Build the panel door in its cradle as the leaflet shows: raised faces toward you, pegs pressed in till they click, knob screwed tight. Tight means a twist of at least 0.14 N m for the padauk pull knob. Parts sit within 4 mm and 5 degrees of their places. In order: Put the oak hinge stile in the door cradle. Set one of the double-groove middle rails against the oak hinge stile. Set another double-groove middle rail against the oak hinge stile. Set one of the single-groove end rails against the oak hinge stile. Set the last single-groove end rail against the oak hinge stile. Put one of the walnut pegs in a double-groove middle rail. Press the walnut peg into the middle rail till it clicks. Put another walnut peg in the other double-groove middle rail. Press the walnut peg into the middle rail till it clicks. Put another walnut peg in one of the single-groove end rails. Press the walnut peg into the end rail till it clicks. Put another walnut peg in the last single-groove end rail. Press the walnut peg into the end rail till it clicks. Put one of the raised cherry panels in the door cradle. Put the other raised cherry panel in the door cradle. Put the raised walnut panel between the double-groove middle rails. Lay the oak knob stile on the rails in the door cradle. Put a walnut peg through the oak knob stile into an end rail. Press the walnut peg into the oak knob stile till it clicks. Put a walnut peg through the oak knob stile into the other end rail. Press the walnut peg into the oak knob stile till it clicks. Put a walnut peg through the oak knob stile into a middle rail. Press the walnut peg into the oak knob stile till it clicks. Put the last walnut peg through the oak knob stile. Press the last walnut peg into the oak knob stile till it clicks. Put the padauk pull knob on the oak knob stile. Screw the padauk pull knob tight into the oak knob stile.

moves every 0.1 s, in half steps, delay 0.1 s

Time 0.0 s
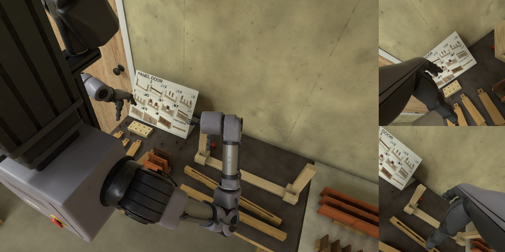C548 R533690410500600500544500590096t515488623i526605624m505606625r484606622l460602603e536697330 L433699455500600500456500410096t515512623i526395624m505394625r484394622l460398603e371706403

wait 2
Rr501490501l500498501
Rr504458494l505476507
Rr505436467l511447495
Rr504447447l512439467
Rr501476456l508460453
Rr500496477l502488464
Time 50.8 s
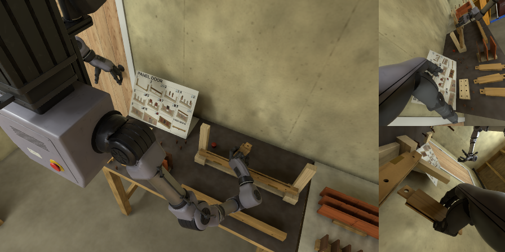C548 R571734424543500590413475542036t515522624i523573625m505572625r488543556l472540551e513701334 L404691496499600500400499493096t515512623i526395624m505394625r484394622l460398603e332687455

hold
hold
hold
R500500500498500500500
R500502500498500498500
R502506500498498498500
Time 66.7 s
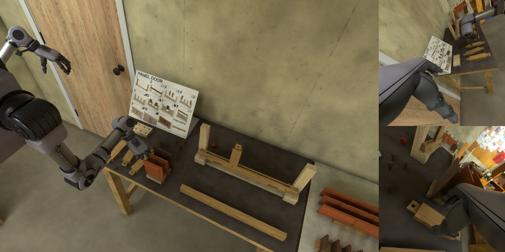C548 R447772441500600500582500443054t515512625i524581626m505581626r489540566l473538559e400715377 L333691515499600500400499493096t515512623i526395624m505394625r484394622l460398603e260687473

R500534500i500499500m500499500
R500530500500498502500t500510499i500495499m500495499r500500499l500500499
R500520500t500501500i500498500m500498500r500501500l500499500
R500512500t500501500i500499500m500499500r500500501
R500506500t500499500i500500501r500500501l500500501
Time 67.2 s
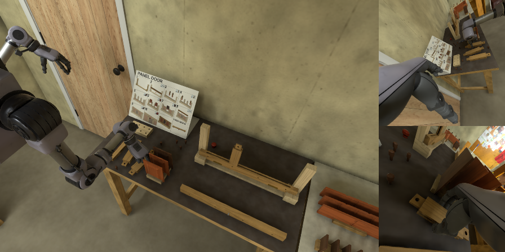C548 R447779441499600500583500444044t515518624i523577625m505577625r489540565l473538559e401715377 L333691515499600500400499493096t515512623i526395624m505394625r484394622l460398603e260687473

R500504500i500499500
Ri500499500
R500502500m500499500
Rt500501500i500497500m500498500
Rt500505500i499494500m500495500
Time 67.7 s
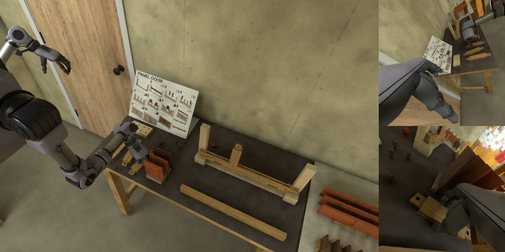C548 R447780441499600500583500444046t515517624i523577626m505578625r489540566l473538560e401715377 L333691515499600500400499493096t515512623i526395624m505394625r484394622l460398603e260687473

Rt500508500m500492500
Rt500510500i500497500m500495500
Rt500506499i500495499m500497499l500500499
Rt502520495i499488497m500491496r500500497l500500498
R500500500t503533489i498481495m500484494l500500497
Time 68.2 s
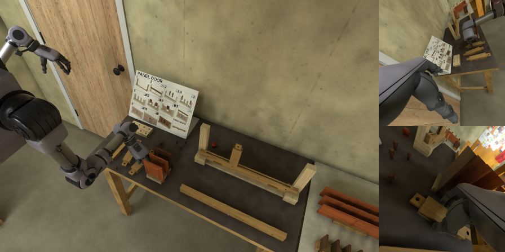C548 R447780441499600500583500444039t515519625i523573626m505574626r489540566l473538560e401715378 L333691515499600500400499493096t515512623i526395624m505394625r484394622l460398603e260687473

Rt504538486i498479494m500482493r500500497
Rt504538486i498478494m500481493r500500497l500500498
Rr500500497l500500498
Rr500500497l500500498
Rr500500497l500500498
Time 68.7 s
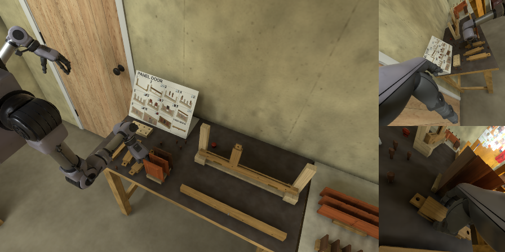C548 R447780441499600500583500444036t515522624i523572625m505573625r489540561l473538556e401715378 L333691515499600500400499493096t515512623i526395624m505394625r484394622l460398603e260687473

R502500500
Rr500501497l500501498
hold
hold
R500492500r500501499l500501498
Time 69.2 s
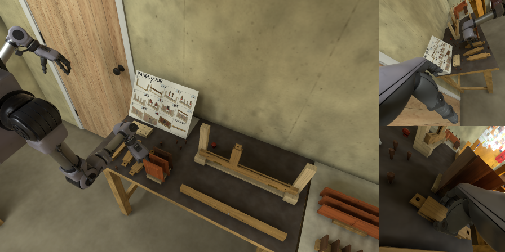C548 R447780441499600500583500444036t514522624i523572625m505573625r488541557l473539553e401715378 L333691515499600500400499493096t515512623i526395624m505394625r484394622l460398603e260687473

R500482500500502500500
R500468500502504498500
R498454504506504496500r500501499l500501499
R493442510512510495500
R491434515520516493500
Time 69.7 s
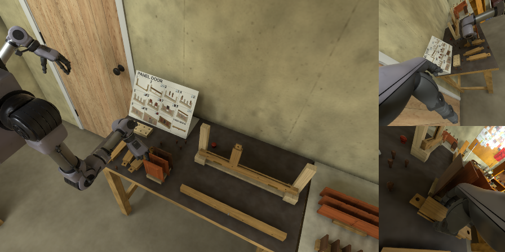C548 R447770442502600505580501440036t514522624i523572626m505573625r488543556l472540551e399715376 L333691515499600500400499493096t515512623i526395624m505394625r484394622l460398603e260687473

R489434519527522492500
R485434521533528490500
R485432521537532488500
R487434517539532488500
R493432514539530488500
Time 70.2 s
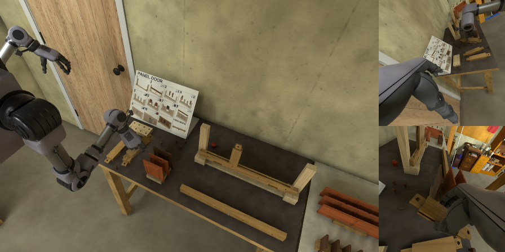C548 R444753448515594531565514425036t514522624i523572626m505573625r488543556l472540551e393715375 L333691515499600500400499493096t515512623i526395624m505394625r484394622l460398603e260687473

R501434510535528488500
R517440511531524484500
R537446514529518480500t506537486
R559454518528510474500
R575458520524506467500
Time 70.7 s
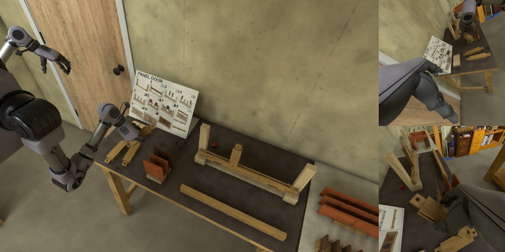C548 R450736452538577552551530419036t515522624i523572626m505573625r488543556l472540551e389715374 L332691515499600500400499493096t515512623i526395624m505394625r484394622l460398603e260687473

R581460523522504465500
R579460523522502465500
R575454522522500465500
R573448522524498465500
R573442522526496465500
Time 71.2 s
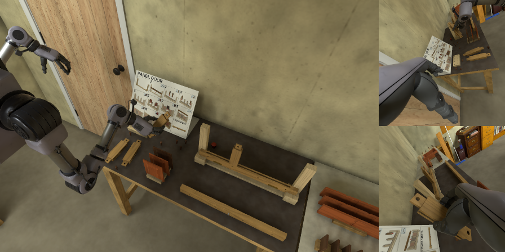C548 R472723459559547565559529425036t515522624i523573626m505573625r488543556l472540551e402715372 L333691515499600500400499493096t515512623i526395624m505394625r484394622l460398603e260687473

R569440522526494467500
R565438524524492467500
R563434524524490467500
R559430524526488467500
R553428523526486469500
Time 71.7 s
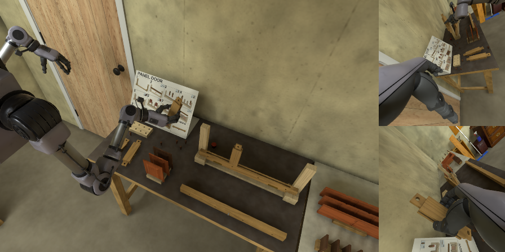C548 R490704466564511576573525436036t515522624i523573626m505573625r488543556l472540551e418713370 L333691515499600500400499493096t515512623i526395624m505394625r484394622l460398603e260687473

R545434521522486473500
R539444516519488477500
R527462512513492485500
R514476507507494490500
R506488502
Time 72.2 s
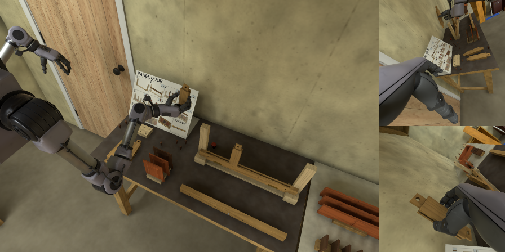C548 R500688470555485582583519448036t515522624i523573626m505573625r488543556l472540551e430709368 L333691515499600500400499493096t515512623i526395624m505394625r484394622l460398603e260687473

R502498500502500498500
hold
hold
B500499500
B502493500
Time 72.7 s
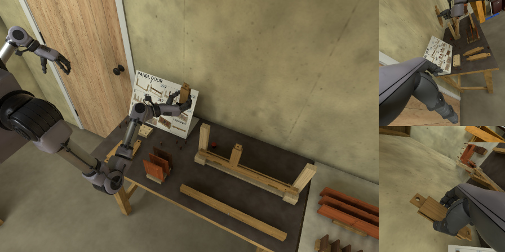C548 R501688471554483583584518449036t515522624i523573626m505573625r488543556l472540551e431708368 L333691515499600500400499493096t515512623i526395624m505394625r484394622l460398603e260687473

B505482500
B507469500
B510457500
B512449501
B514443501
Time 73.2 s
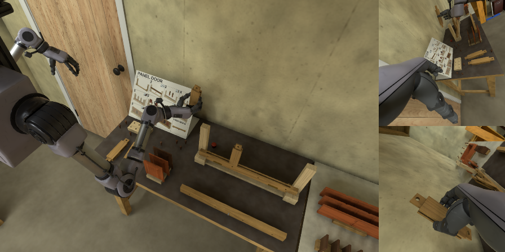C548 R516688467554483582584518449036t515522624i523573626m505573625r488543556l472540551e444708366 L348691511499600500400499493096t515512623i526395624m505394625r484394622l460398603e272687471

B515440500
B515440500
B514442501
B513448501
B511455500
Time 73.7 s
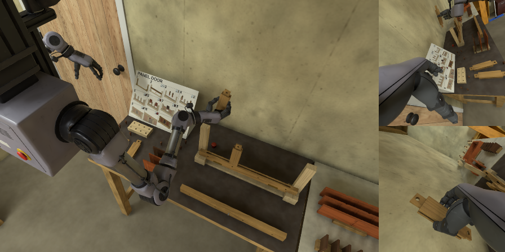C548 R548688460554483583584518449036t515522624i523573626m505573625r488543556l472540551e476708359 L380691504499600500400499493096t515512623i526395624m505394625r484394622l460398603e304687463

B509465500
B506478500
B502490500
hold
hold
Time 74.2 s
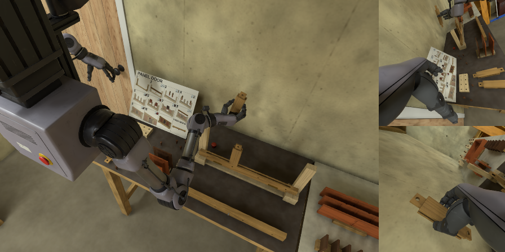C548 R562688458554483583584518449036t515522624i523573626m505573625r488543556l472540551e493708355 L394691501499600500400499493096t515512623i526395624m505394625r484394622l460398603e321687460

hold
hold
hold
R506504494500502496500
R515508487498502492500
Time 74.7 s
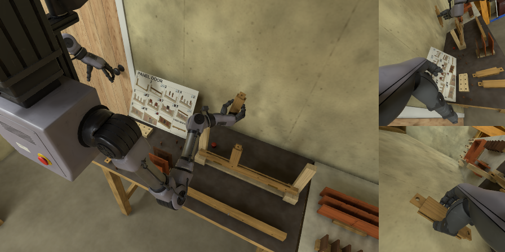C548 R562688457554483583584518449036t515522624i523573626m505573625r488543556l472540551e492708355 L393691501499600500400499493096t515512623i526395624m505394625r484394622l460398603e321687460

R527516476497504486500
R542524462495508478500
R549532455494506472500
R551536449492504469500
R545538449488500467500
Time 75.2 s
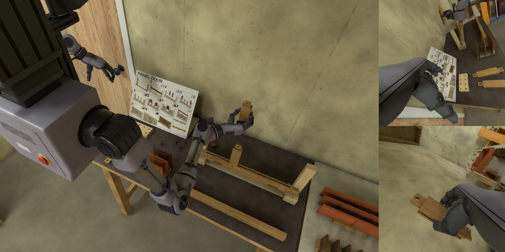C548 R573695447553475581583496445036t515522624i523573626m505573625r488543556l472540551e495707348 L394691501499600500400499493096t515512623i526395624m505394625r484394622l460398603e321687460

R539540450484496467500
R535546450481492475500
R535554450481490483500
R537562448482494493500
R539570442482496503500
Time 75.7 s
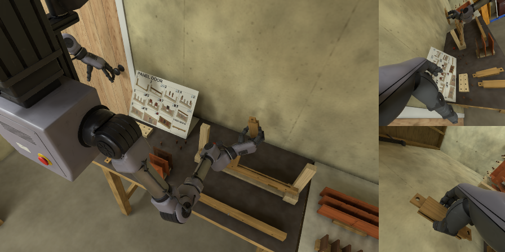C548 R583709433542480589584470454036t515522624i523572626m505572625r488543556l472540551e498704340 L394691501499600500400499493096t515512623i526395624m505394625r484394622l460398603e321687460

R542574434481500511500
R542574428483502515500
R536568436485502515500
R527562448487502513500
R512548467492504508500
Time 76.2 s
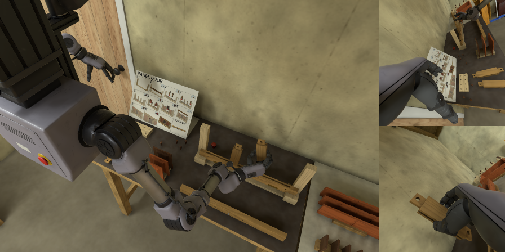C548 R593729416542498591587474459036t515522624i523572626m505572625r488543556l472540551e501699332 L394691501499600500400499493096t515512623i526395624m505394625r484394622l460398603e321687460

R503538484496502504500
R498524496
R496512500500502502500
R496506502
hold
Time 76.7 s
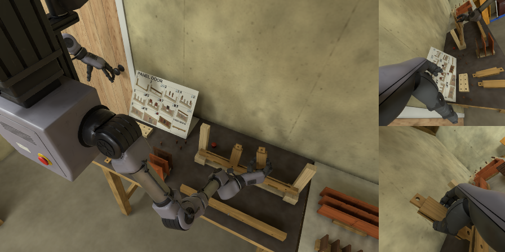C548 R592735414544501590587475458036t515522624i523572626m505572625r488543556l472540551e500701334 L394691501499600500400499493096t515512623i526395624m505394625r484394622l460398603e321687460

hold
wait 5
R498500500
Rt503537486m500482494
hold
hold
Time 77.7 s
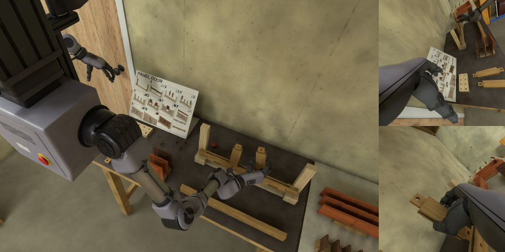C548 R592735414544501590587475458036t515522624i523572626m505572625r488543556l472540551e499701334 L394691501499600500400499493096t515512623i526395624m505394625r484394622l460398603e321687460

hold
R500504500500500498500
R500508500502500498500
R500510500504500498500
R500510500504500498500t506537486
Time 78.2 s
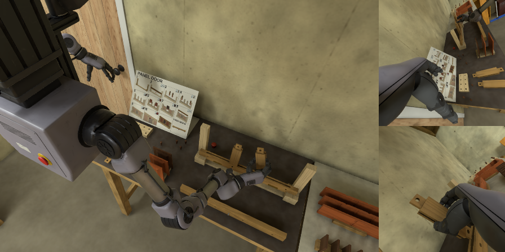C548 R592736414544500590587475458036t514522624i523572626m505573625r488543556l472540551e498703336 L394691501499600500400499493096t515512623i526395624m505394625r484394622l460398603e321687460

R498510502502502498500
R498510500
R500510500
R500506500
R496502502
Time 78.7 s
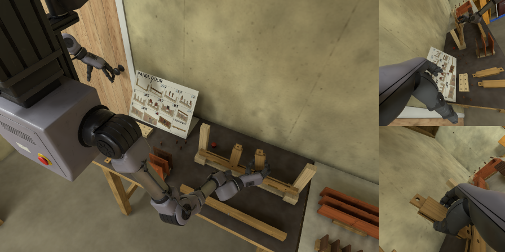C548 R592739414545498589586475456036t514522624i523572626m505573625r488543556l472540551e497704340 L394691501499600500400499493096t515512623i526395624m505394625r484394622l460398603e321687460

R496502502
R496502502502500502500
R500500500504500504500
R506498498504500508500
R510498497505500510500
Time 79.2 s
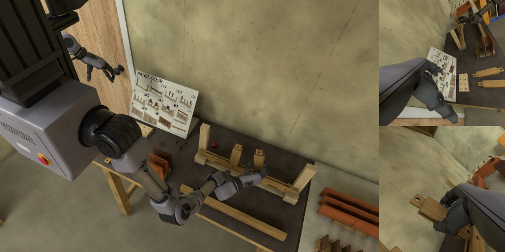C548 R591739414545498589587477456036t514522624i523572626m505573625r488543556l472540551e497704339 L393691501499600500400499493096t515512623i526395624m505394625r484394622l460398603e321687460

R510498497505500510500
R508502494505498512500
R510500495505498512500
R510500495505500510500t507537486
R508500496503500510500
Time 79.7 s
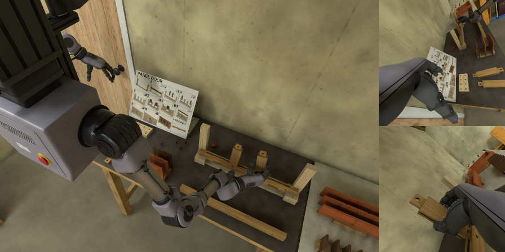C548 R594739413544498590589489456036t514522624i523572626m505573625r488543556l472540551e500702336 L394691501499600500400499493096t515512623i526395624m505394625r484394622l460398603e321687460

R508502496504500508500
R508504496504500508500
R506508498504500506500
R508508498502500506500
R506510498502500504500
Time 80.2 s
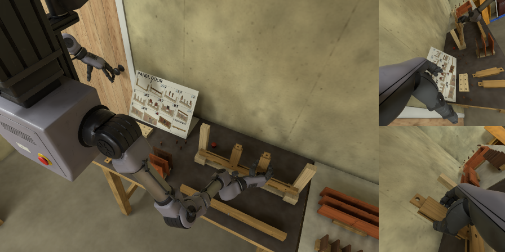C548 R596740412545498589589496455036t516522624i523572626m505572625r488543556l472540551e501701336 L394691501499600500400499493096t515512623i526395624m505394625r484394622l460398603e321687460

R504510498
R500512500500500502500
R500510502
R500510502
R500510500
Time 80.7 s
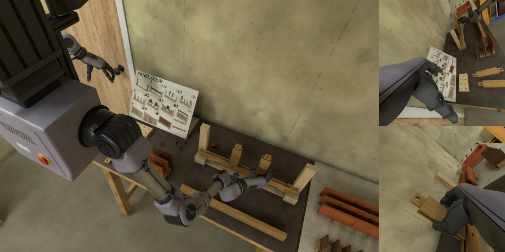C548 R597743412545498589589498455036t516522624i523573626m505572625r488543556l472540551e501701338 L394691501499600500400499493096t515512623i526395624m505394625r484394622l460398603e321687460

R500510500
R500508500
R500506500t504537486
hold
hold
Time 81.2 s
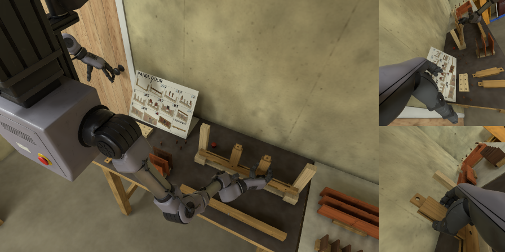C548 R597745412545498589589498455036t516522624i523572626m505572625r488543556l472540551e500703340 L394691501499600500400499493096t515512623i526395624m505394625r484394622l460398603e321687460

R500500500
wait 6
Rt503537486
Rt502535487i498479494m500483494
Rt501518496i499490498m500492498
Rt501500500i500500501m500499500
Rt501500500i500501500m500501500
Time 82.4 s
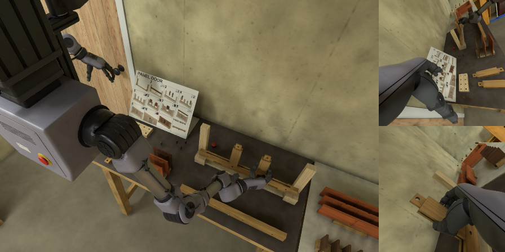C548 R597745412545498589589498455037t516521624i523573626m505572625r488543556l472540551e500702340 L394691501499600500400499493096t515512623i526395624m505394625r484394622l460398603e321687460

Rt501500500i500501500
Rt500501500m500501500
Rt500500499i500501500m500501500
Rt500496500i500505500m500505500r500500501l500500501
Rt499492499i501509499m500510499r500499505l500499504
Rt499492500i501507500m500508500r500497506
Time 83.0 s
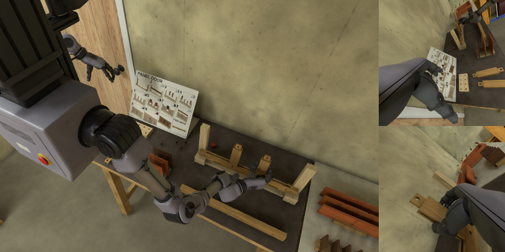C548 R597745412545498589589498455048t516515624i523579626m505579625r488542557l472540552e500702340 L394691501499600500400499493096t515512623i526395624m505394625r484394622l460398603e321687460

Rt499496500i500502500m500503500r500497507l500499504
Rt499500500i500499500m500498500r500499505l500499504
Rm500498500r500500504l500499504
R498500496l500499503
R495502490l500499502
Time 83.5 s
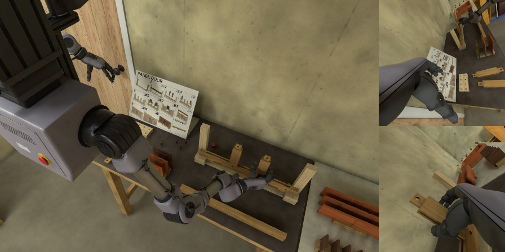C548 R597745412545498589589498455054t515512624i524581625m505581625r489540565l473538558e500702340 L394691501499600500400499493096t515512623i526395624m505394625r484394622l460398603e321687460

R487502479
R482500471500498498500
R472496470498494494500
R461494476495488490500
R451492487491482483500
